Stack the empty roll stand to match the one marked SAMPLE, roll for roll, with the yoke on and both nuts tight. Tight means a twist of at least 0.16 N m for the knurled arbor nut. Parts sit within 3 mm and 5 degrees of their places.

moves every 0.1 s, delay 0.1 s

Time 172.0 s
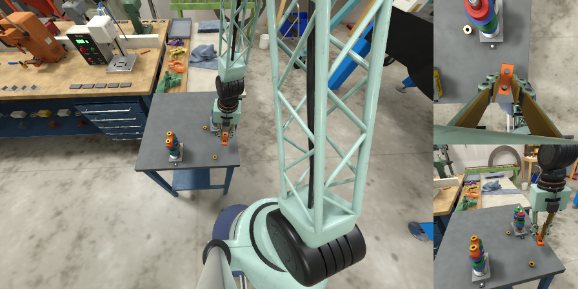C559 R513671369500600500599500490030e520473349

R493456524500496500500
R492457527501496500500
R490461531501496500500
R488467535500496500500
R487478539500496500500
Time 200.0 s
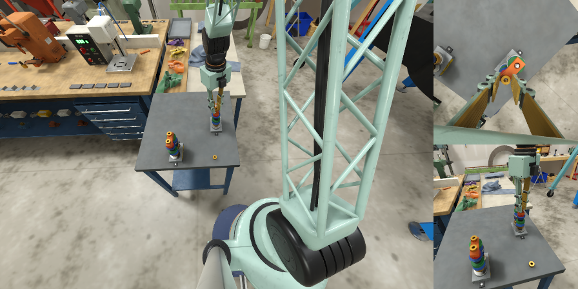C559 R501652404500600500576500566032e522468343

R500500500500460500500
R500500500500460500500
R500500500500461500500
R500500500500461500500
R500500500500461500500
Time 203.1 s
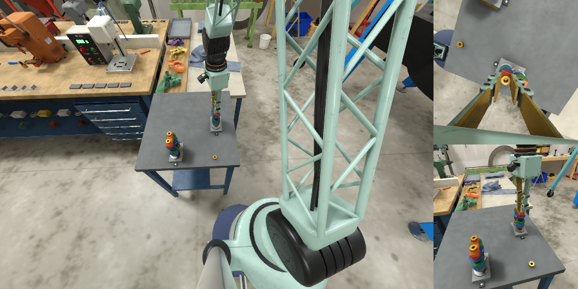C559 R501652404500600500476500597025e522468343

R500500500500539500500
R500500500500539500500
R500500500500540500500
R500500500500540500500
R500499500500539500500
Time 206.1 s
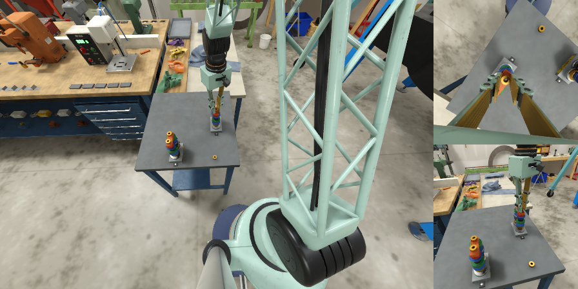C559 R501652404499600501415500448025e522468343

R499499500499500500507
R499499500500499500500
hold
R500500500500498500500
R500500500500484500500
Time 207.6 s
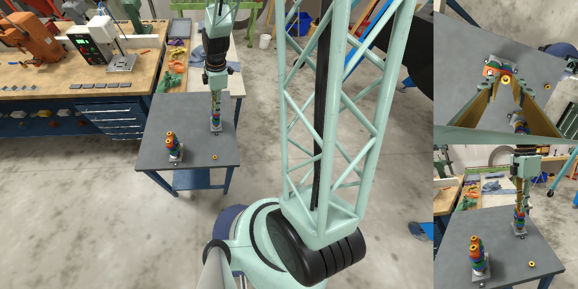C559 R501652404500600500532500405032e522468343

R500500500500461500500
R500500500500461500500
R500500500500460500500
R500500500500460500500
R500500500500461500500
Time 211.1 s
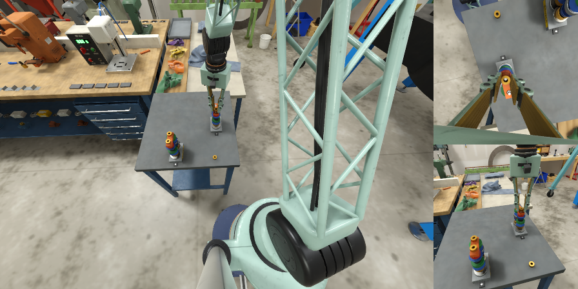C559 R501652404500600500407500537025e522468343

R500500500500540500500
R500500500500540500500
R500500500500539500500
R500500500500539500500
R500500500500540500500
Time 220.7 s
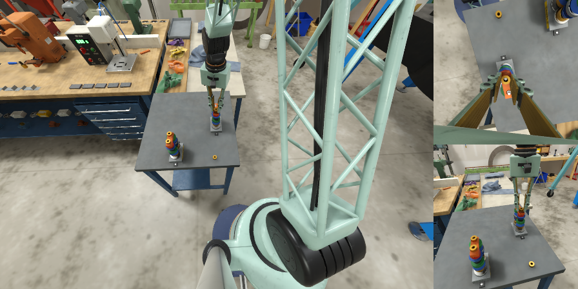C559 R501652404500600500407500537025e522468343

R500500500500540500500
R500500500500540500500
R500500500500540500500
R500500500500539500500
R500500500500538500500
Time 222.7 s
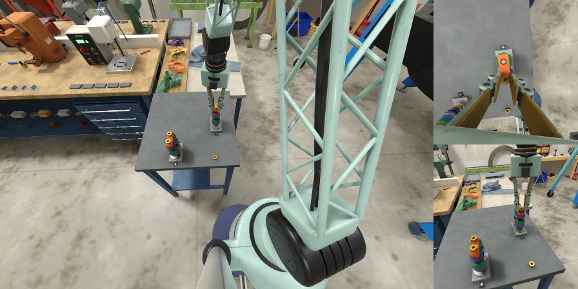C559 R501652404500600500597500475025e522468343

hold
R500500500500500501515
R499500500500500500509
hold
hold
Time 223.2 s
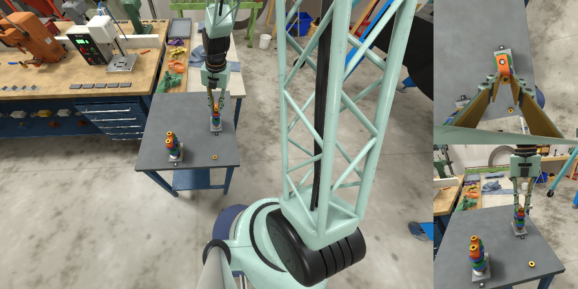C559 R501652404500600500596500471034e521468343

R501499500
R501492500
R500485498
R499481489500497500500
R499483479499492500500
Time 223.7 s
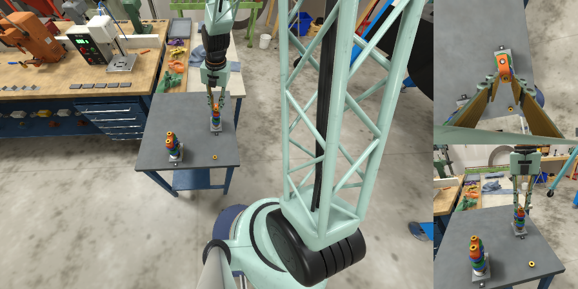C559 R501648403500600501596500471034e522466340

R499488475499487500500
R500496474499484500500
R499503475499483500500
R499508476498482500500
R499511477498482500500
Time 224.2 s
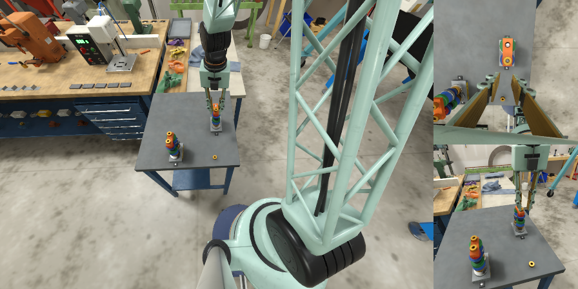C559 R500644391500600501600500496034e523460330

R499514477499482500500
R500515478499482500500
R500515479499483500500
R499516480498483500500
R499516480499482500500
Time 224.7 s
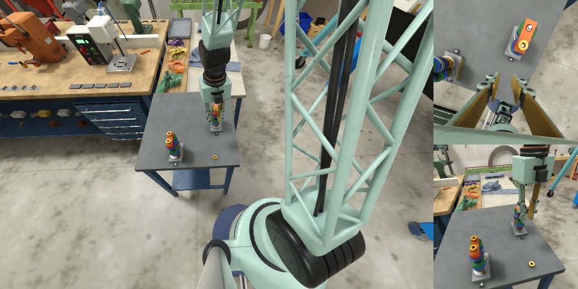C559 R500652377500600500594500534034e519461331

R499517481499482500500
R500517480499482500500
R499517481499483500500
R499517480499483499500
R500517481499482499500
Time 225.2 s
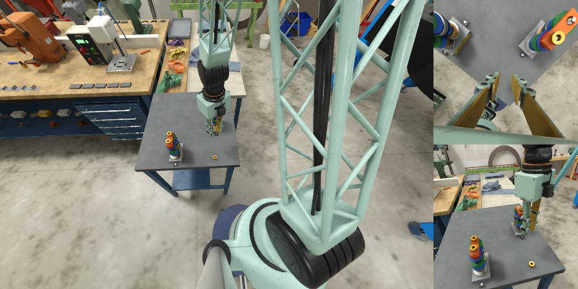C559 R499662366501600499577500564034e513465335

R500517481499482500500
R499517481500482500500
R499517482500483500500
R499514486499487500500
R500511490499490500500
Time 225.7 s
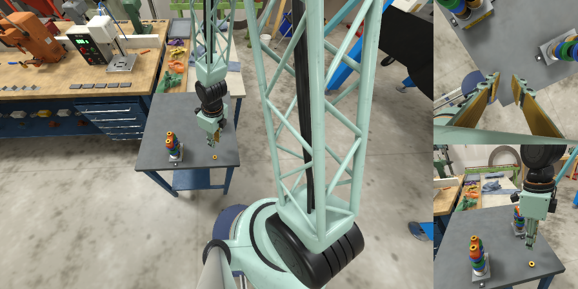C559 R499671357503600499553499585034e507470339

R501510491500492500500
R501510492500493500500
R500509493500494500500
R500507494500496500500
R500504496
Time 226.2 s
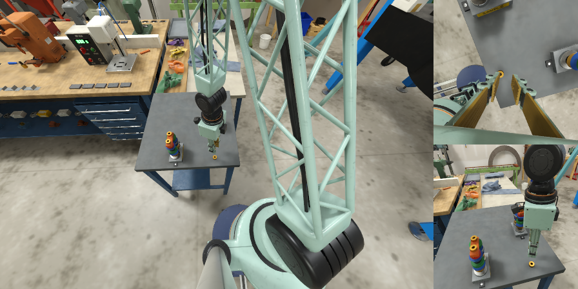C559 R499676352502600499539500592034e503474342

hold
hold
hold
hold
R500501500500501500506
R500503499499508499500
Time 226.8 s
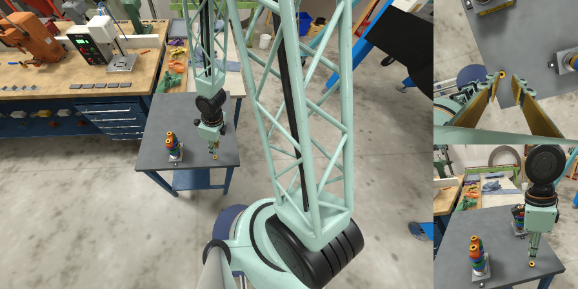C559 R499677351502600498538501593034e502475343

R500505497498515497500
R499505497497517497500
R499505498497517497500
R500505497497517497500
R499506497498517497500
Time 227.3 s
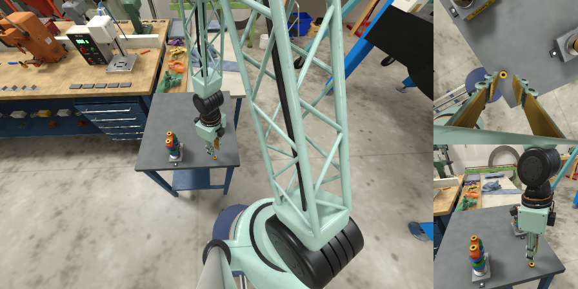C559 R498680350506600493563502578040e499478346

R500505498498517497500
R500505497497517497500
R500506498497517497500
R500505498498515498500
R500503499499509499500
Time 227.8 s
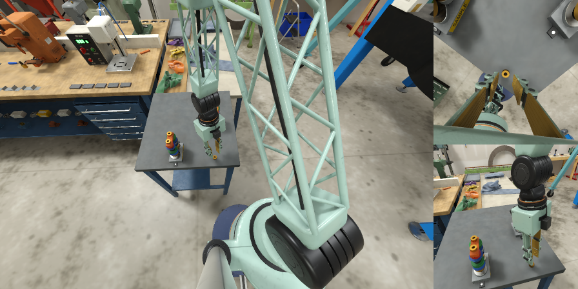C559 R498682348509599486583500556040e497481349

hold
hold
hold
R500508500500500500500
R500517500
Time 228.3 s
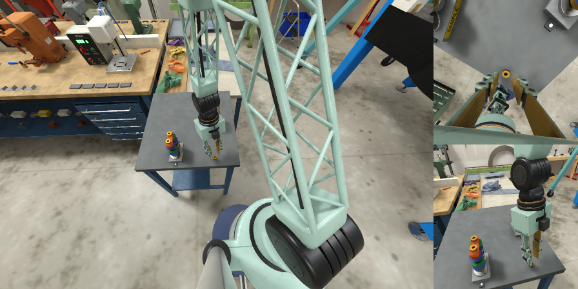C559 R498683348508598485587500549040e497482350

R500520500
R500517500
R501513500
R500509500
R500504499
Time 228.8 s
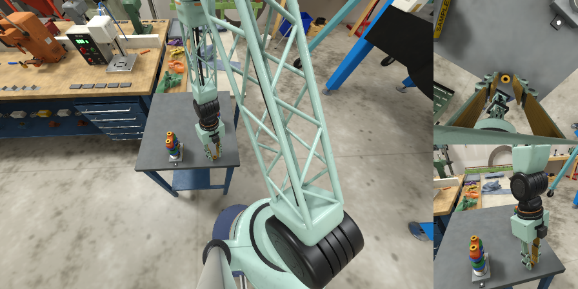C559 R499693348509598484587500549040e493492358

R500501500
hold
R500500500
hold
R500500500500500500460
hold
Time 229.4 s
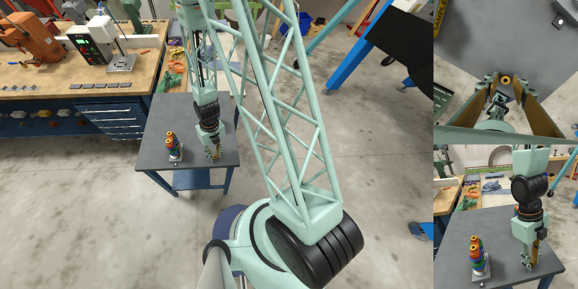C559 R498693348509598485587500549040e493492358

R500501500
hold
hold
hold
hold
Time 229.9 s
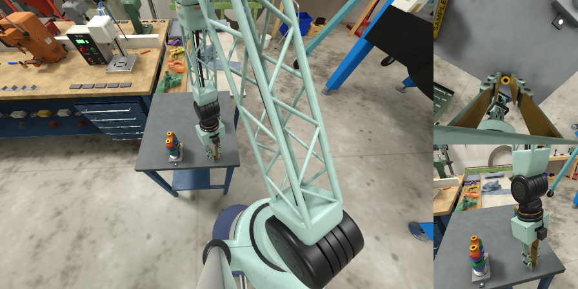C559 R498693348509598485587500549025e493492358

hold
R500493501
R500484503
R500475509
R500469516
R500463522
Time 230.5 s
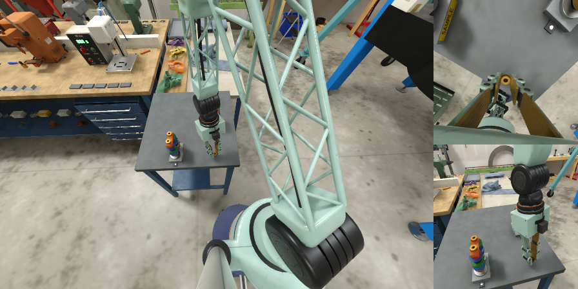C559 R499683352508599485587500549025e499483351

R500460527
R500459530
R501459531
R501459531
R501460532
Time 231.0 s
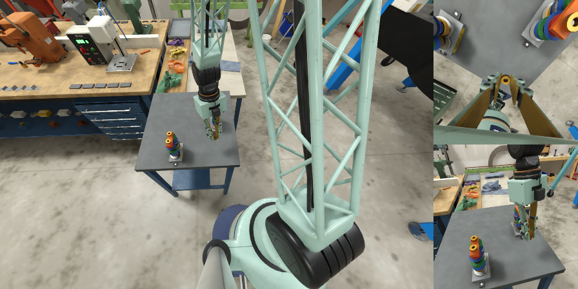C559 R499660368508599485587501549025e512468339

R501463535
R502466539
R502474544
R501481547
R500491550
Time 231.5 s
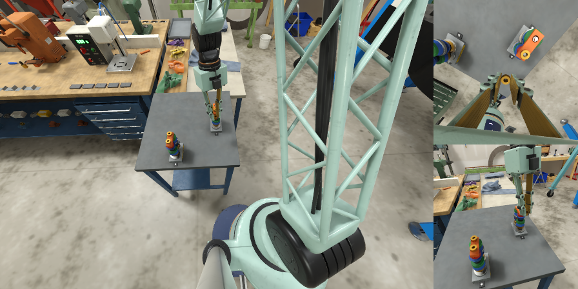C559 R500644387508598484587501549025e518465336

R500499549
R501506545
R501508538
R500508529
R500509522
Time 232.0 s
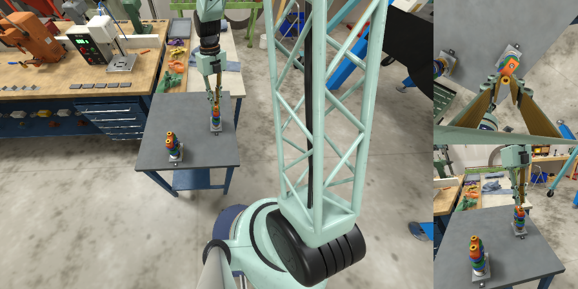C559 R500645412508598483587501548025e519475351

R500508514
R500508508
hold
hold
hold
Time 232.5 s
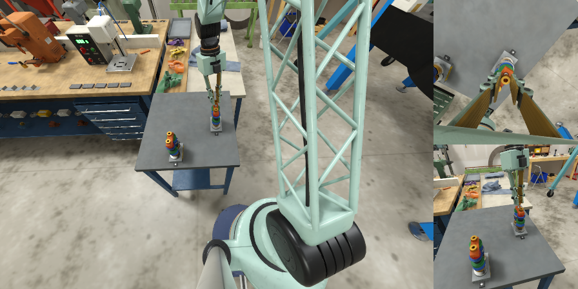C559 R500648416509598485587500549025e518477354

hold
R500503501
R500505501
R500506501
R500505500
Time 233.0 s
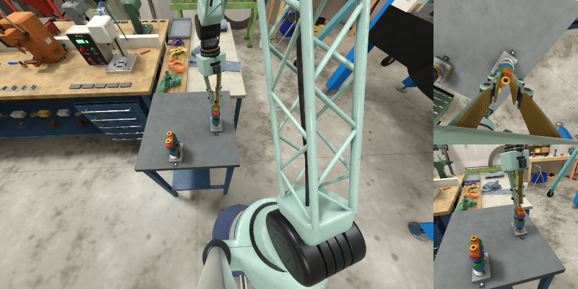C559 R500649416509598485587500549025e518478354

R500504500
R500504500500500500515
R500503500500500500509
hold
hold
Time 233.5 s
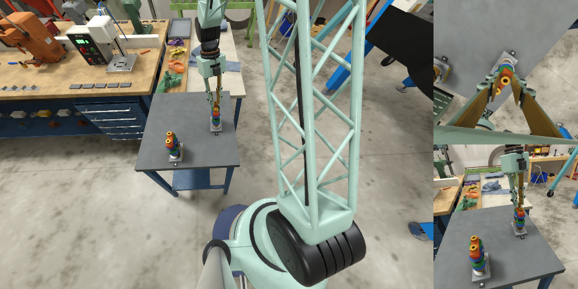C559 R500652416509598485587500549034e518479355

R500500500501500501500
R500500500504500503500
R501500499508500504500
R502500497510500505500
R501500498510500506500
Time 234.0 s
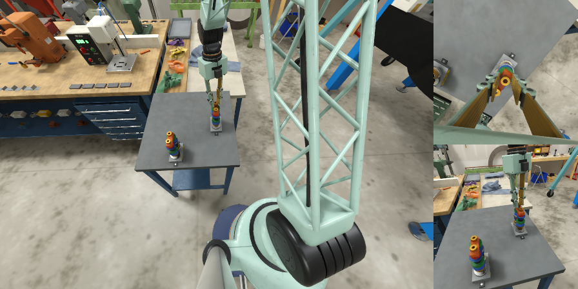C559 R500652416504600494587500549034e520475351

R501500499506500504500
hold
R500500500
hold
R500500500500498500503
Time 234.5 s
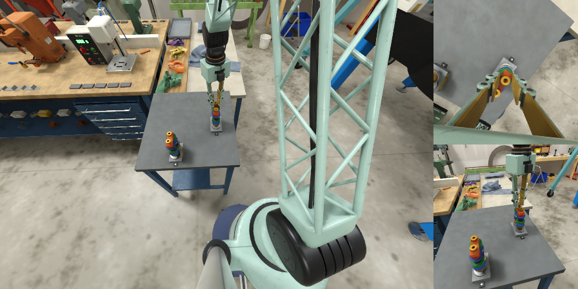C559 R501652415500600500587500549034e522472348

R500501500500484500503
R500500500500468500503
R500500500500462500497
R500500500500461500500
R500500500500460500500
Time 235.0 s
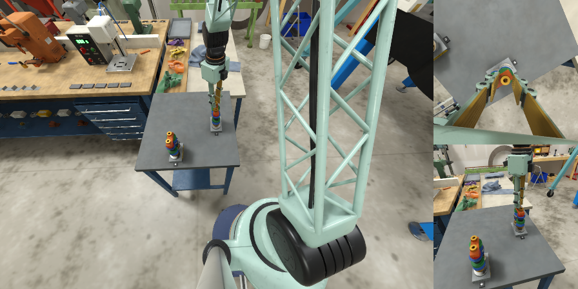C559 R501652415500600500555500583037e522472348

R500500500500460500500
R500500499500460500500
R500500500500460500500
R500500500500460500500
R500500500500461500500
